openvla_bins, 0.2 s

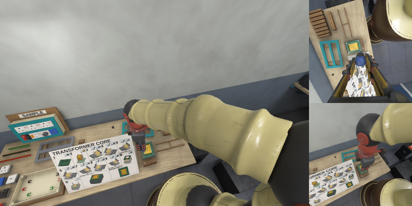R -67 211 662, 0 66 75, 6 75 -66, 31. Base. Camera 1687, 0 -66 -75

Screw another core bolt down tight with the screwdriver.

128 128 128 128 76 69 49 128 128 128
